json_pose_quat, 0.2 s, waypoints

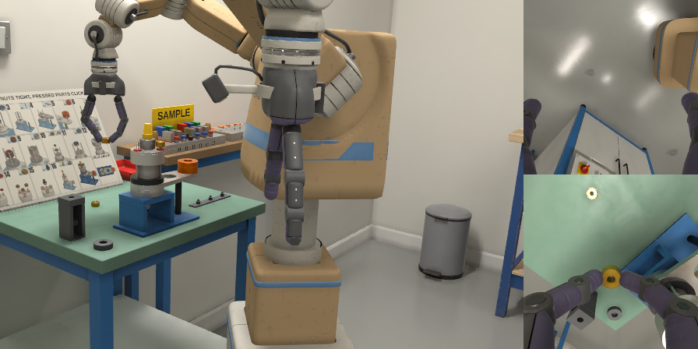R 426 -217 197, -1 0 -100, -100 1 1, 13, tips 0 -15 146, 0 15 146. L 146 617 285, 0 0 -100, 0 -100 0, 126, tips 0 75 146, 0 -74 147. Base. Camera 257 1225 473, -14 -96 -24, -99 13 5
{"right": {"position": [0.426, -0.217, 0.197], "rotation": [0.001, 0.703, -0.711, -0.004], "gripper": 0.013, "thumb": [0.000, -0.015, 0.146], "index": [0.000, 0.015, 0.146]}, "left": {"position": [0.146, 0.617, 0.285], "rotation": [0.001, 1.000, 0.000, -0.001], "gripper": 0.126, "thumb": [0.000, 0.075, 0.146], "index": [0.000, -0.074, 0.147]}, "base": [0.000, 0.000, 0.000]}

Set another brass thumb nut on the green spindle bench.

{"right": {"position": [0.443, -0.225, 0.168], "rotation": [-0.001, 0.641, -0.767, -0.001], "gripper": 0.000, "thumb": [0.000, -0.004, 0.142], "index": [0.000, 0.000, 0.140]}, "left": {"position": [0.146, 0.616, 0.285]}}
